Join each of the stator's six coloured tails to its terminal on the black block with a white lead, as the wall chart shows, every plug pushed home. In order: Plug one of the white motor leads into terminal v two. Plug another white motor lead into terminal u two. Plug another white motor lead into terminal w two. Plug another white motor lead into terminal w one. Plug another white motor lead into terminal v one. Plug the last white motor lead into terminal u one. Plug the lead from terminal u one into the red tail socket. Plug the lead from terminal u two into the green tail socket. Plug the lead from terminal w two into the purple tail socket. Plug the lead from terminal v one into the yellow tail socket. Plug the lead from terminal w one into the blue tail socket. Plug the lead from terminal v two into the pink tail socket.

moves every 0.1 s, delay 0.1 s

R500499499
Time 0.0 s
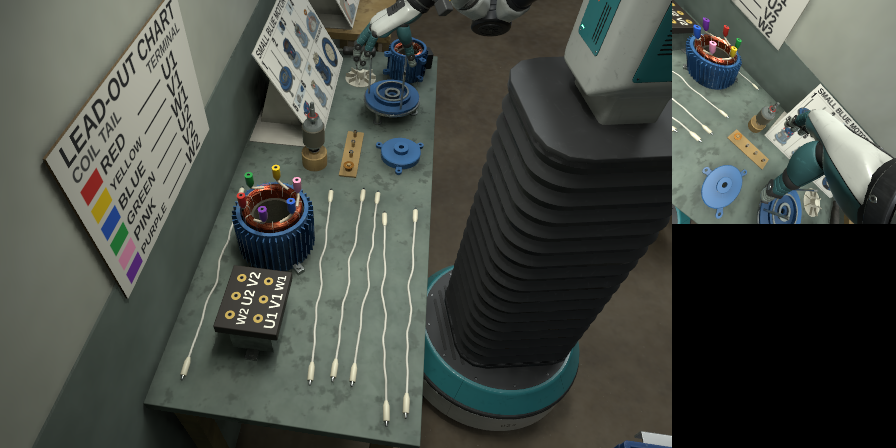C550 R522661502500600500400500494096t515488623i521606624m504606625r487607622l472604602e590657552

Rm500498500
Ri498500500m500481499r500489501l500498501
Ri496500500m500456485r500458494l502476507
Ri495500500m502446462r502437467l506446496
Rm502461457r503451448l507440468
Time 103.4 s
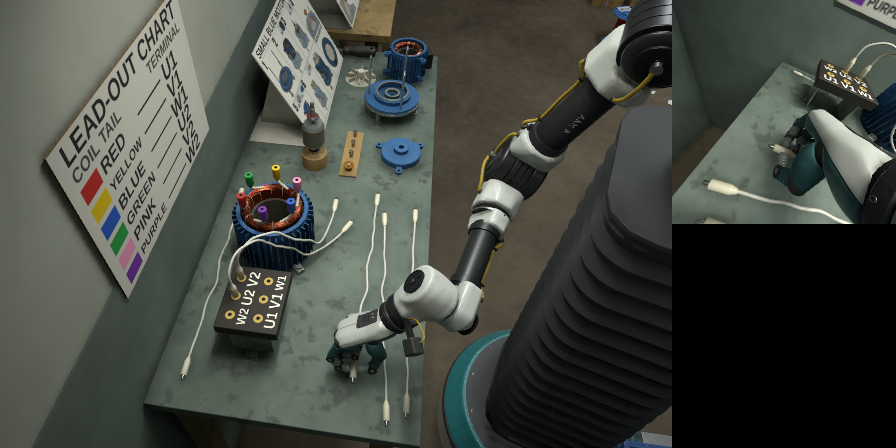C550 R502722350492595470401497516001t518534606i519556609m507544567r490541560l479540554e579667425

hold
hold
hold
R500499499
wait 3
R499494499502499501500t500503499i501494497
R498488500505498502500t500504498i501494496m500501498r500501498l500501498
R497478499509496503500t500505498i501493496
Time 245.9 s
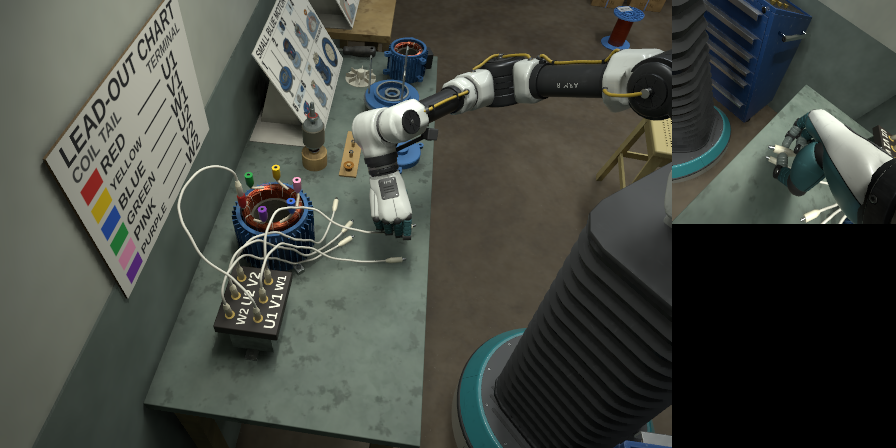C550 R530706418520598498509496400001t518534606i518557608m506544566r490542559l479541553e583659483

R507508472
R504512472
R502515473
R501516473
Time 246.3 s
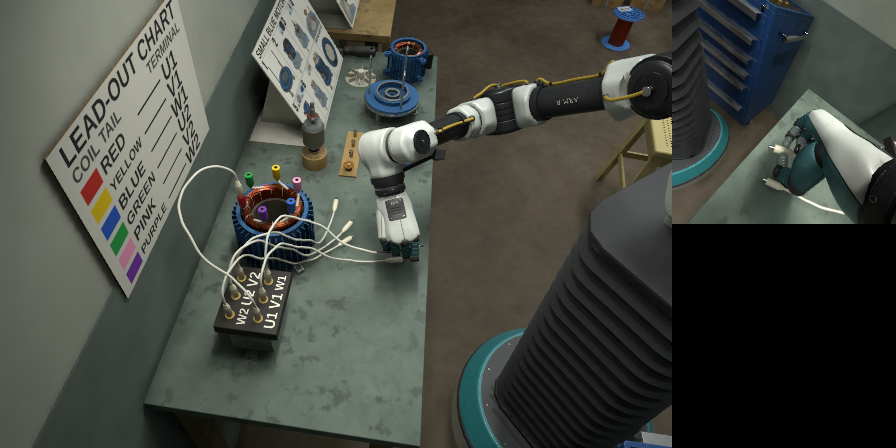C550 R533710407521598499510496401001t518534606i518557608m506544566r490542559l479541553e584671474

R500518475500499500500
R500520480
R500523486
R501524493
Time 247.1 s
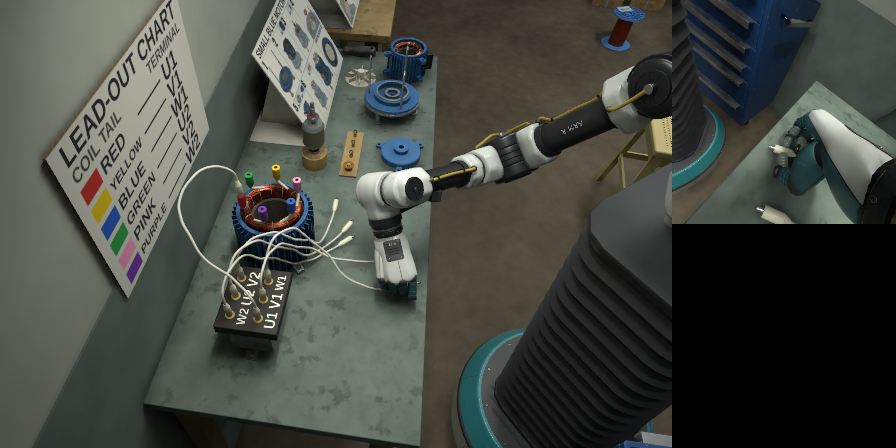C550 R532727397521598499511496401001t518534606i518556608m506544566r490542559l479541553e588687454

R501503500
R501501500
hold
Rt499502498
Rt499503498i501496498
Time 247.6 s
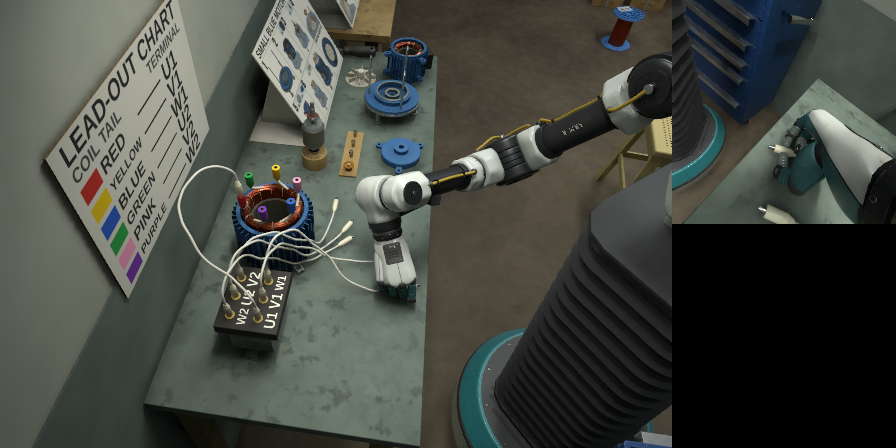C550 R532729397521598499511496401001t518534606i518556608m506544566r490542559l479541553e589688453

Ri501497499
Rt500501500i500499500
Rt500498500i499501500
Rt500496502i499503500
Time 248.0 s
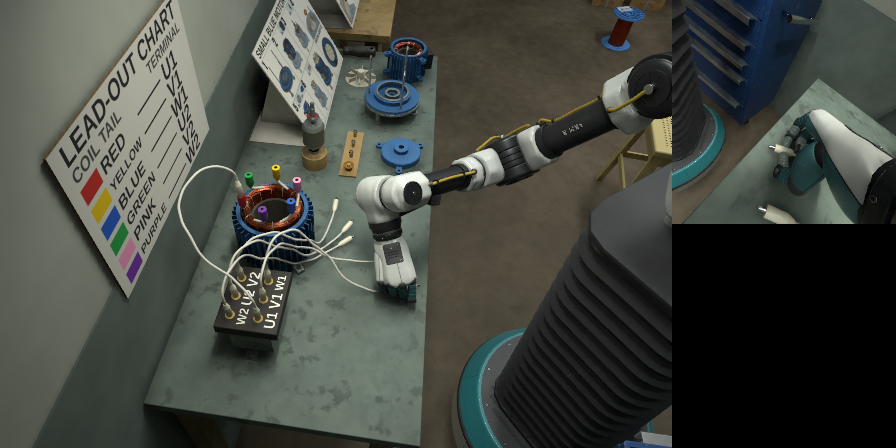C550 R532729397521598499511496401001t518534606i519557608m506544566r490542559l479541553e589688453

Rt500494501i499505499
Rt499492501i499509499m500500502r500499503l500499502
Rt499492501i499506500m500500506r500498503l500499504
Rt499493501m500500506r500498503l500499504
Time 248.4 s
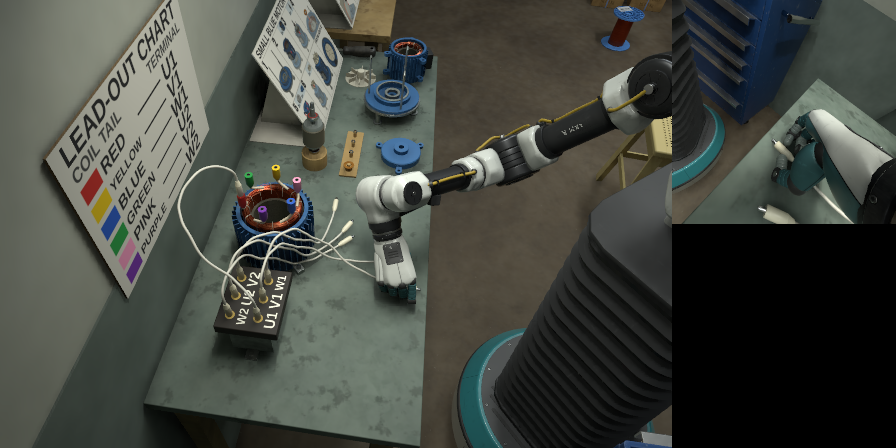C550 R532729397521598499511496401009t518530606i518563608m506544567r490541560l479540554e589688453

R501498500m500500505r500499503l500499504
R501495499l500500502
R501491499r500500502
R501484499t500503500r500500502l500500501
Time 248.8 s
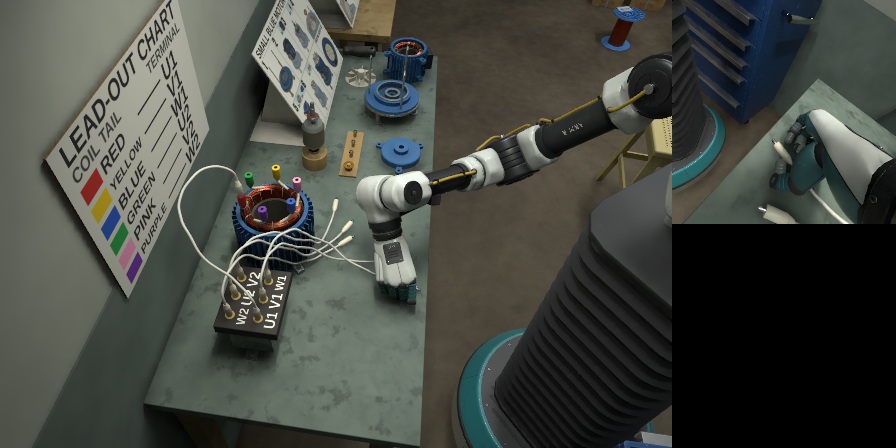C550 R532728397521598499511497401016t517523607i517566608m506544574r490540564l479539559e588688454

R501480499t500505500
R501481499r500501501
R501483499
R500483500502502500500
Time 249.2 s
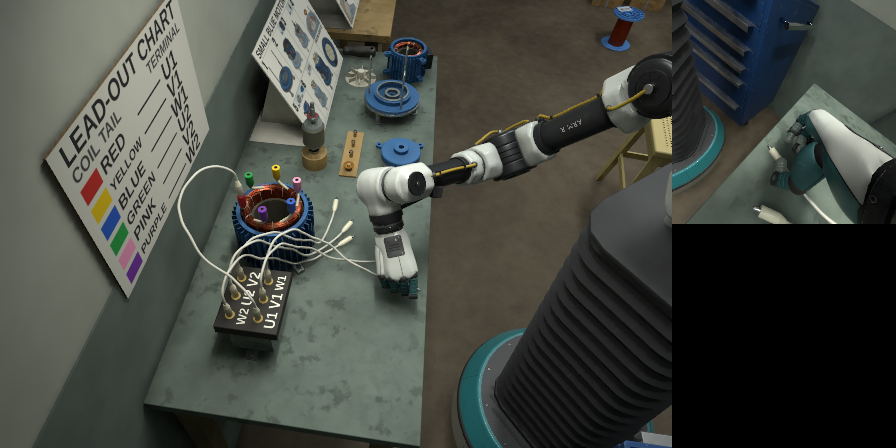C550 R532722397521598499511496401013t517527607i517566608m506544574r490540566l478539560e587686456

R498482502503504500500
R494487506506509501500t500501500
R491493509508513501500
R490497511510516502500
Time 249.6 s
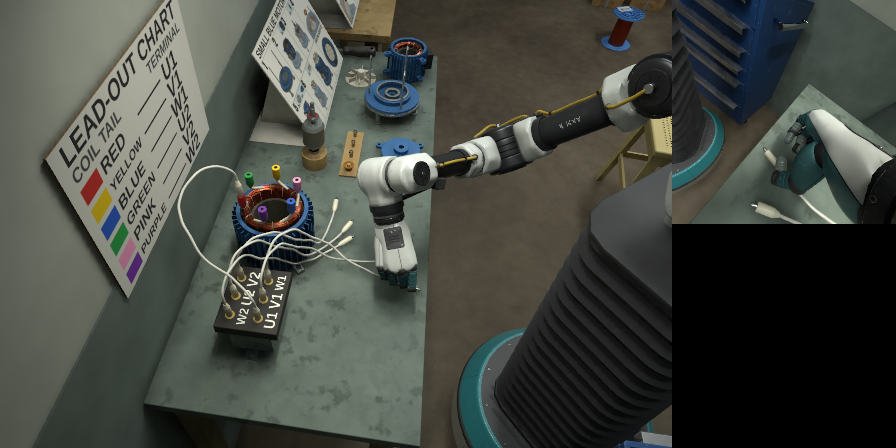C550 R531717398520598502505501400012t517528607i517566608m506544574r490540566l478539560e586684458

R490498511510516502500
R490498511510517503500
R491498511510517503500
R491497512510517503500
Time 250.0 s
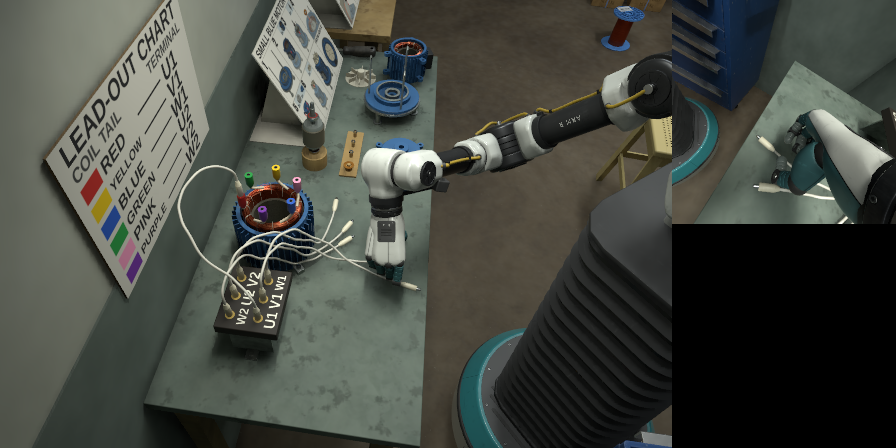C550 R526716403519598510483514402011t517529607i517566608m506544574r490540566l478539560e586684459

R491498512509517503500
R491498512508518503500
R491498512508518503500
R490498513508518504500
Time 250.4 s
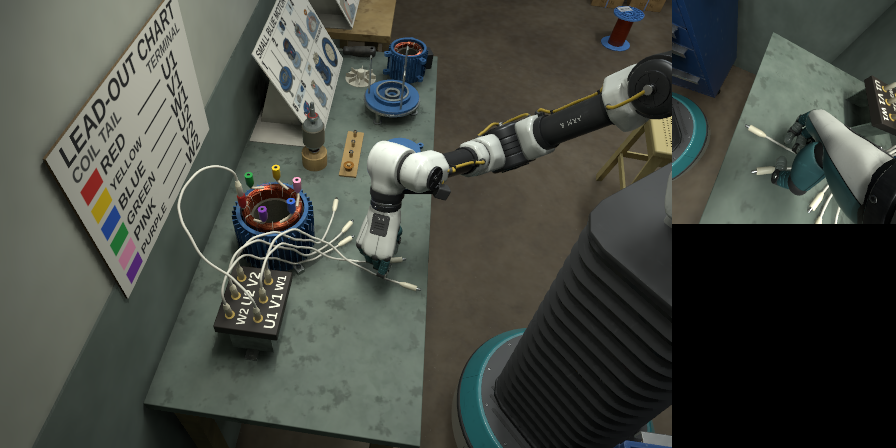C550 R522716408519597518459524412011t517529607i517566608m506544574r490540566l478539560e588685459

R490498514507518504500
R491498513506518504500
R491497513506518505500
R491498513506518505500
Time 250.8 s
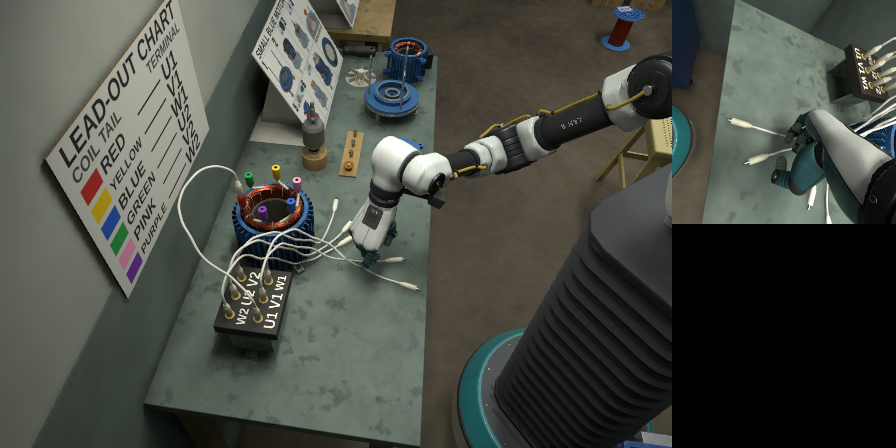C550 R518715414520596522438529427011t517529607i517566608m506544574r490540566l478539560e589685459

R491498514506518505500
R492498514505518505500
R493497514505518506500
R493497514505518506500
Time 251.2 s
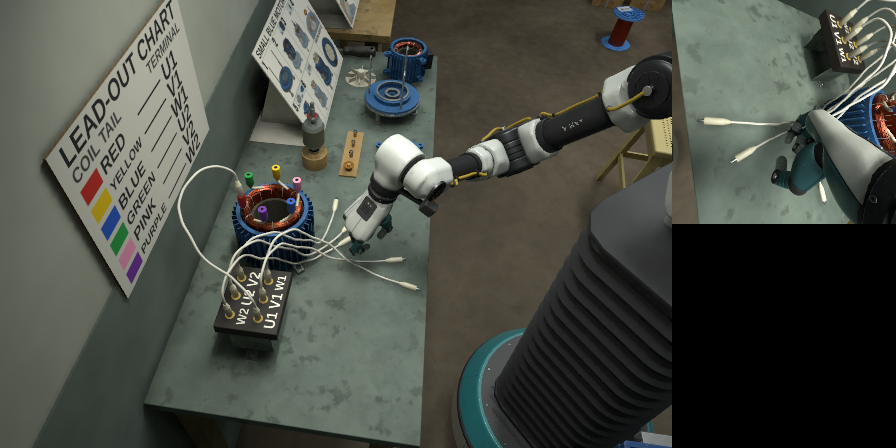C550 R514715420519595524420529448011t517529607i517566608m506544574r490540566l478539560e590687458

R493497513505518506500
R493497514504518506500
R494496514504518507500
R495497515504518507500
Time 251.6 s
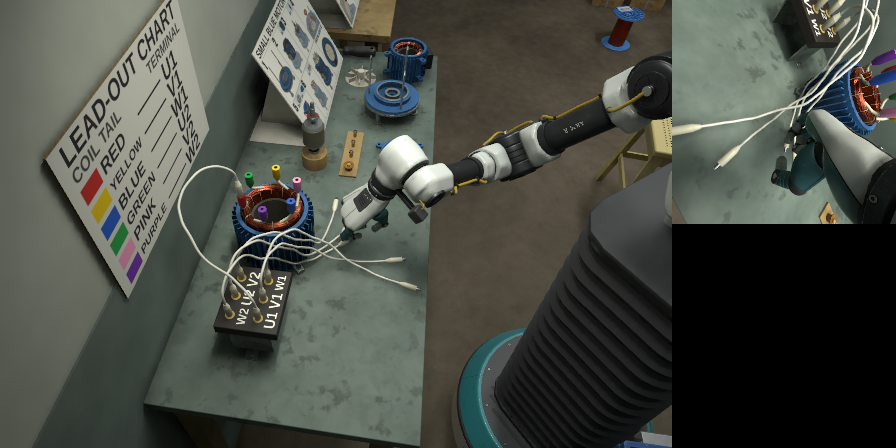C550 R511715426517595525407524471011t517529607i517566608m506544574r490540566l478539560e591688457

R495497514504518507500
R494497514504518507500
R493497514504518507500
R492497514504517507500
